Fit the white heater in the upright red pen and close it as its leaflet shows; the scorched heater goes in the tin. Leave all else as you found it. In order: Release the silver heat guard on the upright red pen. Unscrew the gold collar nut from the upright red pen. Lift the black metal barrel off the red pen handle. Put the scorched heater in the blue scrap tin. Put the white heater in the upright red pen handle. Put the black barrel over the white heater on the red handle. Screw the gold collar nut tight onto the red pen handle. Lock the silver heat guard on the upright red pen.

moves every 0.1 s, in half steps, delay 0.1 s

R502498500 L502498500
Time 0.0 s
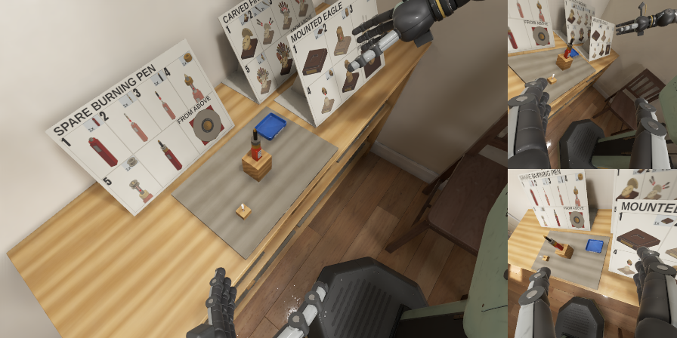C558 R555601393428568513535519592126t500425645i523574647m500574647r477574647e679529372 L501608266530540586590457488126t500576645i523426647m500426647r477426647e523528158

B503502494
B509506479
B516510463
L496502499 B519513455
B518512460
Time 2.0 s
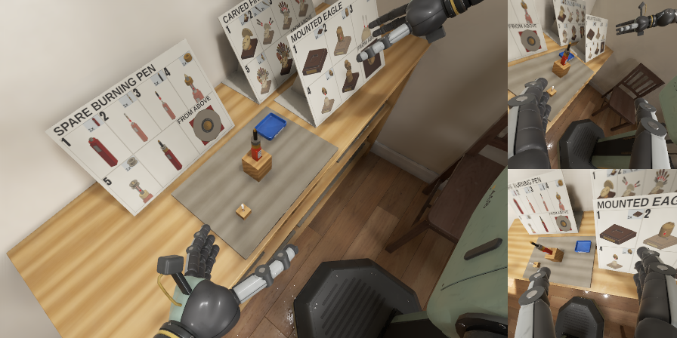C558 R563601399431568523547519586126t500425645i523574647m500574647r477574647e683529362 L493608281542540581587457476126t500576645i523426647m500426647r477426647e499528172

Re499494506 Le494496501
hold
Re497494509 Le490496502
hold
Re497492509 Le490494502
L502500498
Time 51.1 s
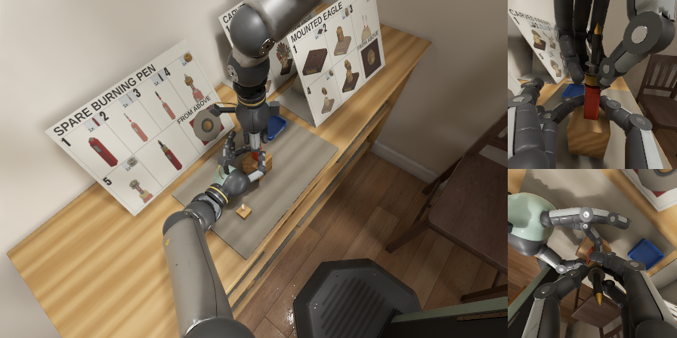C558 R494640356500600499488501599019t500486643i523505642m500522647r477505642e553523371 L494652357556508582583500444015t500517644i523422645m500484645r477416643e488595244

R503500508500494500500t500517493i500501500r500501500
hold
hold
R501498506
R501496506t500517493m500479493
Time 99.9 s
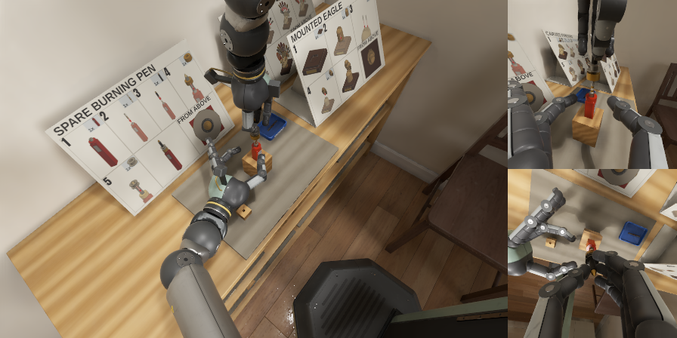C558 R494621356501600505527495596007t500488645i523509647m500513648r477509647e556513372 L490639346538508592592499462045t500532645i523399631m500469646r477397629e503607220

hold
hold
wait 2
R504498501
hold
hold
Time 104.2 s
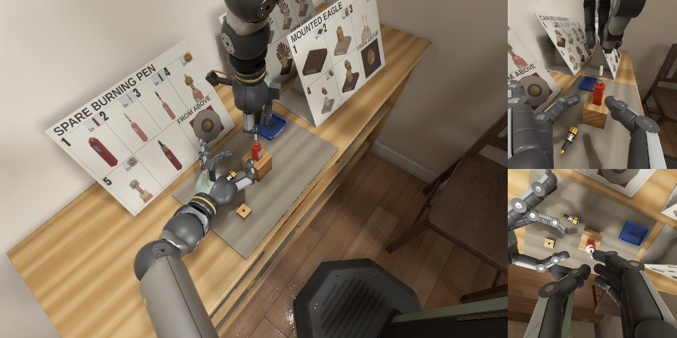C558 R494623356501600505527495596004t500488645i523509647m500510647r477509647e556514372 L483641344542527587589504456035t500527645i523400631m500474646r477397629e494601221

L468514493475512520500t500495498i500501500m500507498r500503503
L471518495475512520500t500499500i500498498m500502500r500500501
L475520496473510521500t500497499m500504499r500501501
L480524499473510521500t500500501m500499501r500499499
L482530501473512521500
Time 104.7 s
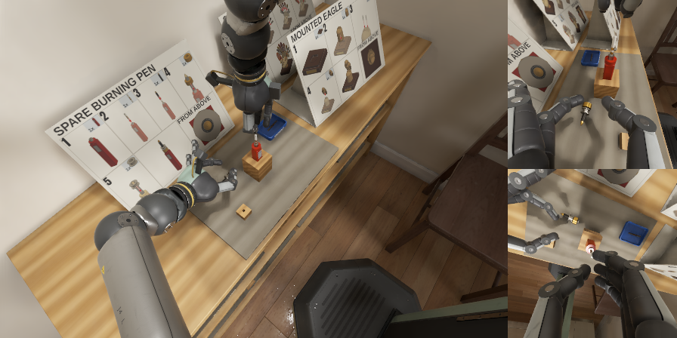C558 R494623356501600505527495596004t500488645i523509647m500510647r477509647e556514372 L474647342543554572583509445026t500523644i523402633m500479646r477398630e482592229

L484532503473512521500r500496497
L489532504475512520500i500496496
L490534504475510518500r500497497
L491530506479508518500r500499499
L492526503480508516500
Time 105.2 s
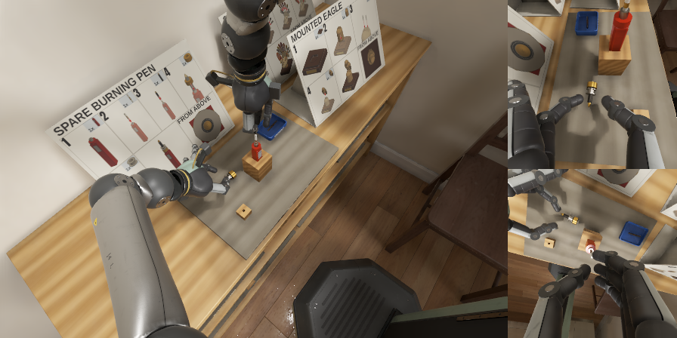C558 R494623356501600505527495596004t500488645i523509647m500510647r477509647e556514372 L469657343537577552575509434026t500523645i523401632m500479646r477397629e478584243

L496520503484506513500
L498514502490506510500
L500508500493504505500
hold
hold
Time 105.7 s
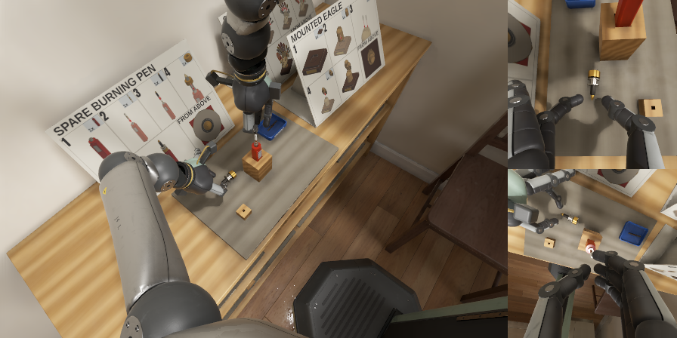C558 R494623356501600505527495596004t500488645i523509647m500510647r477509647e556514372 L467663343532586540570507429026t500523645i523401632m500479646r477397629e477581252

hold
hold
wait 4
L513516506t500499500i500496497
L519534515t500495499i500498498m500505499r500503502
L519536517t500498499i500497497m500501500r500501500
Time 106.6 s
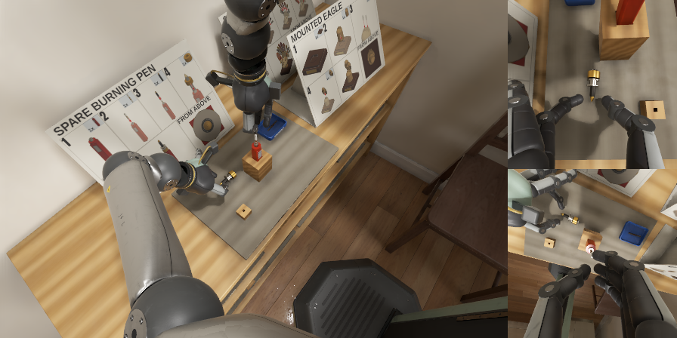C558 R494623356501600505527495596004t500488645i523509647m500510647r477509647e556514372 L468666344532586539570507429026t500523645i523400631m500479646r477397629e478581253

L512526512t500497500m500503500
L509514505t500497499i500499499m500503499r500499500
Lt500499500i500499499m500500501r500498499
Lm500501500r500499500
Lt500497499i500502502m500505499r500503502
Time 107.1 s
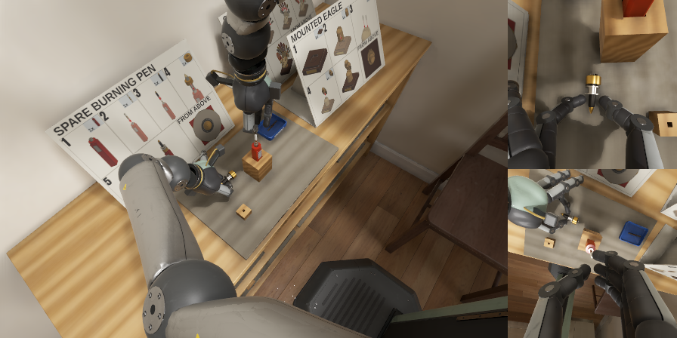C558 R494623356501600505527495596004t500488645i523509647m500510647r477509647e556514372 L470671347532586539570507429019t500519644i523398629m500482646r477397629e481583258

Lt500495499i500506505m500508498r500506505
Lt500498500i500499500m500502500r500500499
Lt500497501m500502501r500497498
Lt500498501m500502501
Lt500497501m500503501
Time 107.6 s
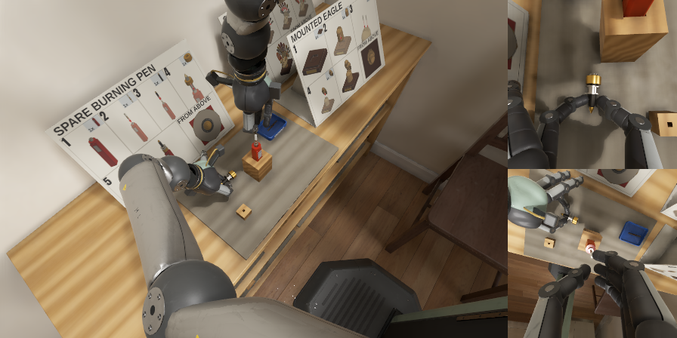C558 R494623356501600505527495596004t500488645i523509647m500510647r477509647e556514372 L470671347532586540570507429012t500516644i523398630m500486646r477398629e481583258

Lt500496500m500504500
Lt500495500m500504500
Lt500499500m500501500
Lt500497498i500501501m500506497r500501501
Lt500494497i500506505m500511495r500505504
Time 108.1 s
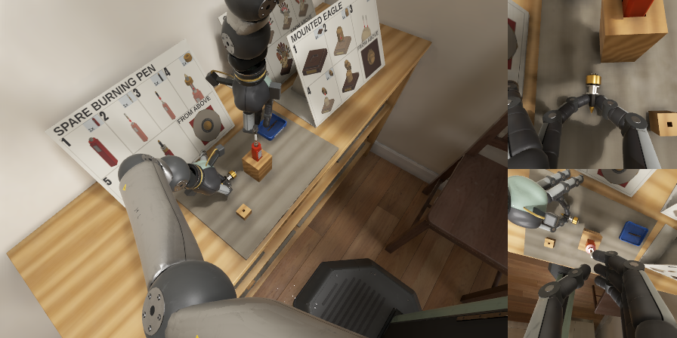C558 R494623356501600505527495596004t500488645i523509647m500510647r477509647e556514372 L470671347532586540570507429007t500513645i523398629m500488647r477397629e481583258

Lt500493497m500512495r500506505
L504496499i500506505r500506505
L504494499i500506505r500506505
L504492499i500506505r500506505
L504490499i500507505r500507505
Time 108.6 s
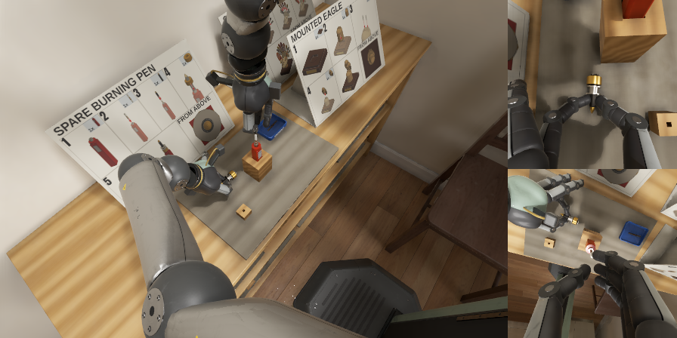C558 R494623356501600505527495596004t500488645i523509647m500510647r477509647e556514372 L470671347532586540570507429005t500513645i523405636m500490646r477404635e481583258

L502486500
L502482500
L504478499i500504502r500504503
L506474499i500504502r500505503
L506472501i500504502r500504502
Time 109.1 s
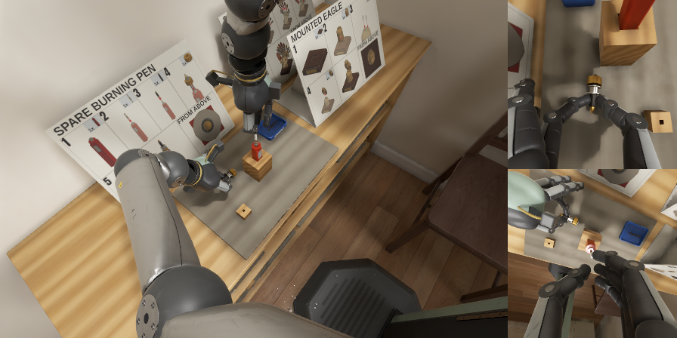C558 R494623356501600505527495596004t500488645i523509647m500510647r477509647e556514372 L470667347532586539570507429005t500513645i523413641m500490646r477411640e480582256

L507470503i500505503r500501500
L507470503i500505502r500501500
L507472503i500504502r500504502
L507480503
L506484501i500503501r500505502
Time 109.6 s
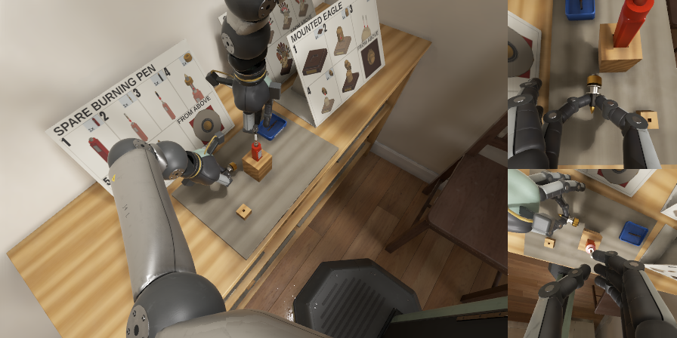C558 R494623356501600505527495596004t500488645i523509647m500510647r477509647e556514372 L471660348532586540570507429005t500513645i523419644m500490646r477417643e478581254

L504490501
hold
Lr500502501
hold
hold
R517498526 L501482494505508503500
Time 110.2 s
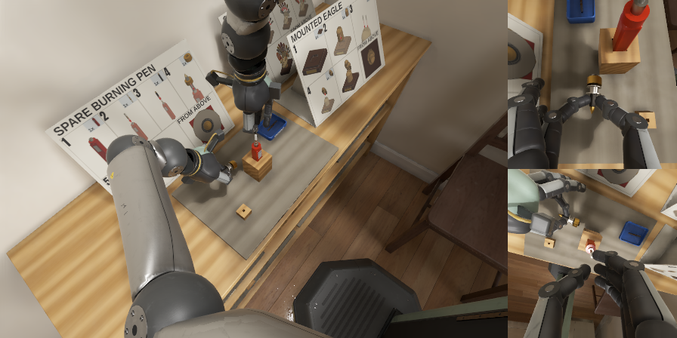C558 R494623356501600505527495596004t500488645i523509647m500510647r477509647e556514372 L472658348532586539570507429005t500513645i523422645m500490646r477422645e478581254

R529498552 L498466486509516507500
R536498567 L495454483512524510500e478478477
R536498571 L495448483514530512500
R533498565498500498500 L493448483514530512500
R530498556 L497454484514532512500
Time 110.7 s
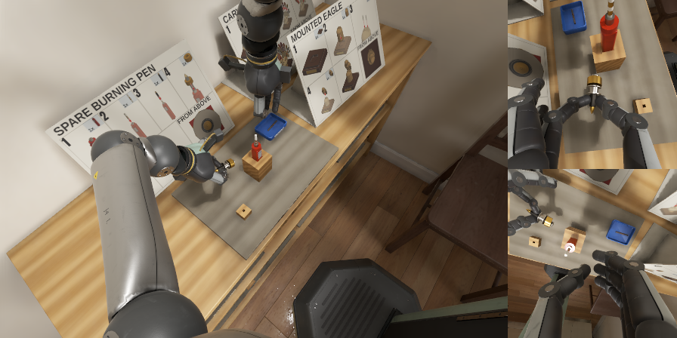C558 R501623370501600505527495596004t500488645i523509647m500510647r477509647e564512380 L470650345532585541556518419005t500513645i523422645m500490646r477422645e474577248

R524498545500500500500 L500460486516532511500
R520498535 L498464486516530511500
R511498518 L500468488516530511500
L500468490516532513500
L501470492516532513500e486474488
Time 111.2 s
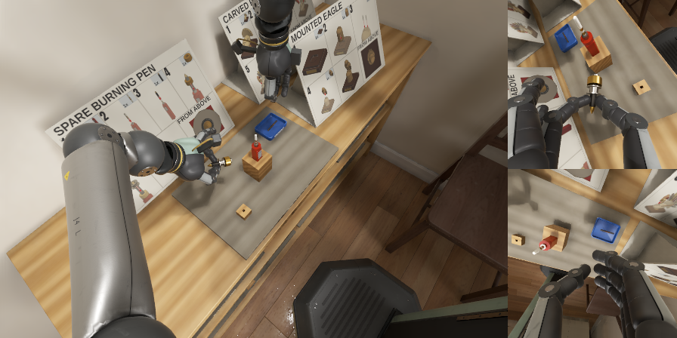C558 R506623381501600504527495596004t500488645i523509647m500510647r477509647e570512385 L469639341535583544528536411005t500513645i523422645m500490646r477422645e470573242

R504498497 L500470490516530513500e482470489
L503470491516530513500e488478490
L505472493516530511500e493484493
L505474493516530513500
L505476493516528513500
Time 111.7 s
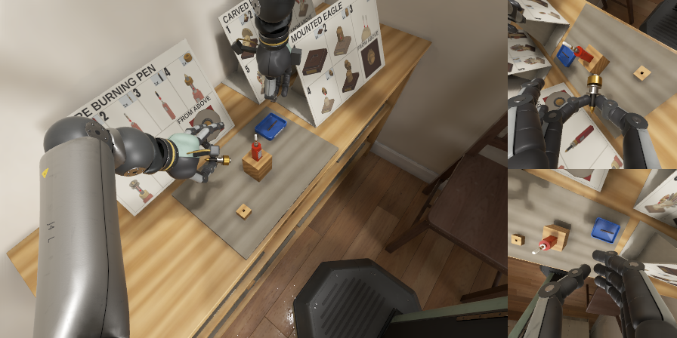C558 R506623381502600505527495596004t500488645i523509647m500510647r477509647e570512385 L469632339538580546496551414005t500513645i523422645m500490646r477422645e467568237

L508474497516528513500
L508474497516530513500
L508476497519530515500
L510478496519530515500
L512478498517528515500
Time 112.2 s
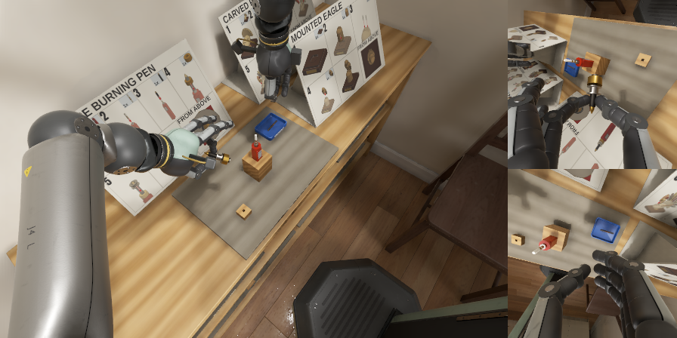C558 R506622381502600505527495596004t500488645i523509647m500510647r477509647e570512385 L470625338541578548466562429005t500513645i523422645m500490646r477422645e465565234

L510478500517528515500
L510480500519528515500
L512482502519528515500
L514484502519528515500
L515484504519528515500
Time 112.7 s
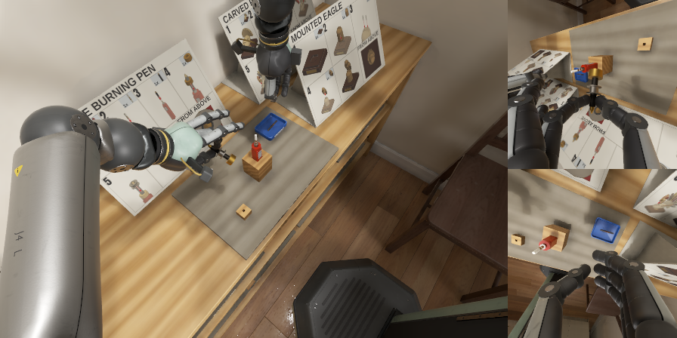C558 R506622381502600505527495596004t500488645i523509647m500510647r477509647e570512385 L473620338543575550440565453005t500513645i523422645m500490646r477422645e464563232

L515486506519528515500
L515486506519526515500
L515488508519526517500
L517490507519526517500
L518490509519526517500
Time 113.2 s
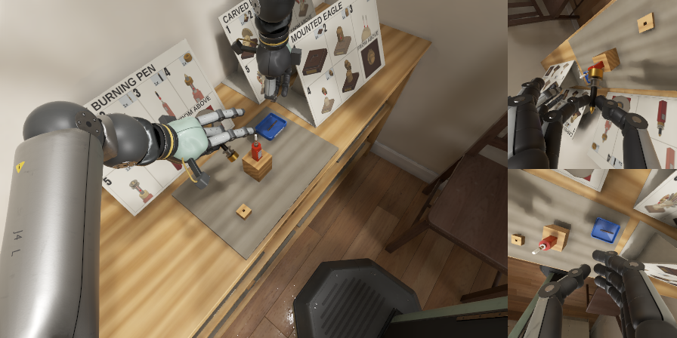C558 R506623381502600505527495596004t500488645i523509647m500510647r477509647e570512385 L476617340545573552422560483005t500513645i523422645m500490646r477422645e464561231

L518492511519526515500
L520492513521528517500
L520494513521526517500
L520496513519526517500
L520496513519526517500
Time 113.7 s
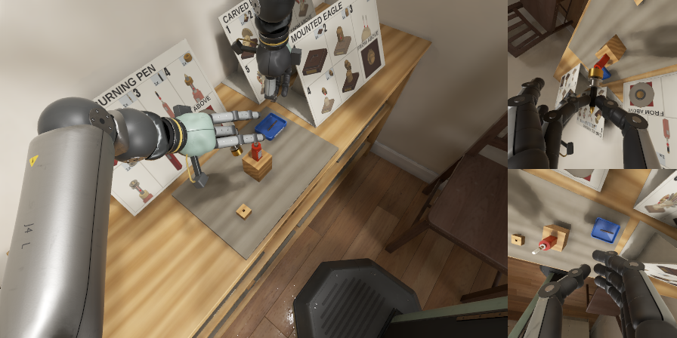C558 R506623381502600505527495596004t500488645i523509647m500510647r477509647e570512385 L481616343547570554413548514005t500513645i523422645m500490646r477422645e464561232

L521496515521524517500
L523498516521524517500
L525502518521524517500
L526502520521524519500
L526502522519524519500
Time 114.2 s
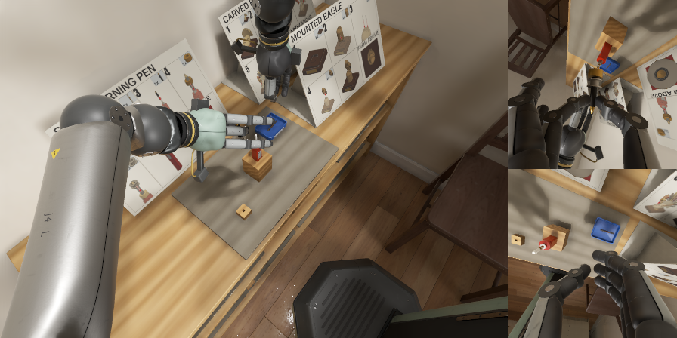C558 R506622381502600505527495596004t500488645i523509647m500510647r477509647e570512385 L486616348549567555414528543005t500513645i523422645m500490646r477422645e464561234

L526502520519522517500
L523502518516518513500
L521504517514514510500
L519504519510510509500
L519508519505506505500
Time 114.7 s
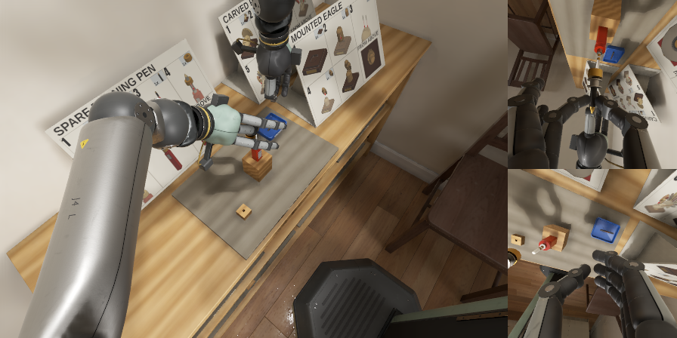C558 R506623381502600505527495596004t500488645i523509647m500510647r477509647e570512385 L492617354551565557422507562005t500513645i523422645m500490646r477422645e465562238

L515502514
hold
hold
L502498498
hold
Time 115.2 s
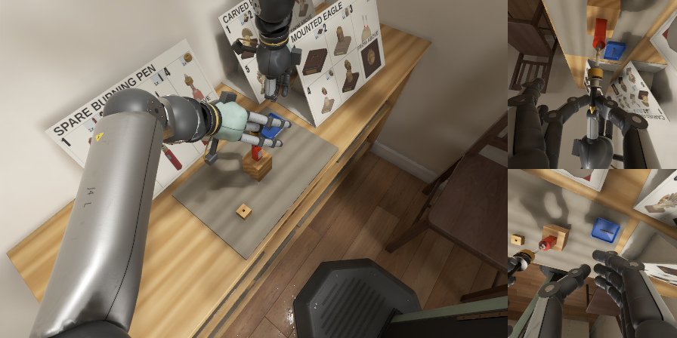C558 R506623381502600505527495596004t500488645i523509647m500510647r477509647e570512385 L495618357551565557423504564005t500513645i523422645m500490646r477422645e465563241

hold
hold
hold
L502502498506500497500
L499506496513500492500
L497508494514500489500
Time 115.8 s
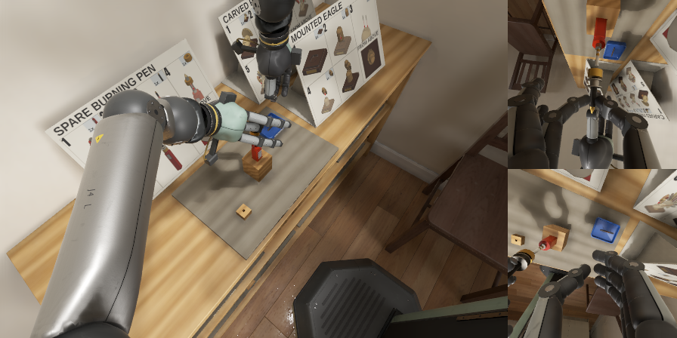C558 R506623381502600505527495596004t500488645i523509647m500510647r477509647e570512385 L495618357552563558423504564005t500513645i523422645m500490646r477422645e466564240

L497506494514500489500
L499506496511500492500
L500506498507500495500
L500504500
L502506500502500500500
